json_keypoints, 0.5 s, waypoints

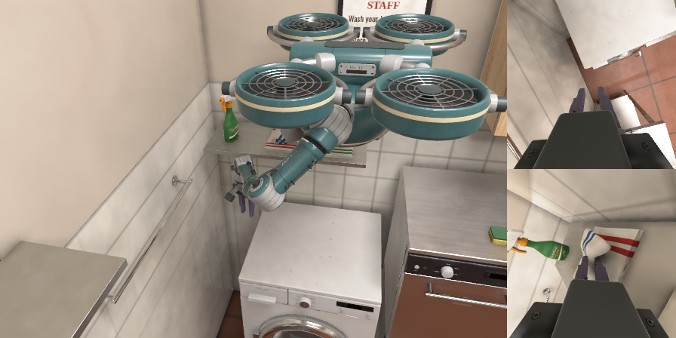R 210 -431 1366, 84 -26 -48, -54 -29 -79, 12. L 298 93 1292, 6 -18 -98, -95 30 -11, 24. Camera -40 1141 2225, 23 -79 -56, -97 -25 -5
{"right": {"points": [109.8, -399.1, 1423.2, 218.9, -426.2, 1378.2, 201.5, -435.5, 1353.0]}, "left": {"points": [291.7, 113.9, 1410.3, 277.3, 99.3, 1290.0, 319.3, 86.0, 1294.7]}}

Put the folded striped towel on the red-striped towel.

{"right": {"points": [108.2, -386.8, 1413.4, 216.7, -413.6, 1367.2, 200.0, -422.0, 1343.0]}, "left": {"points": [291.7, 113.8, 1410.3, 277.4, 99.3, 1290.0, 319.4, 85.9, 1294.8]}}
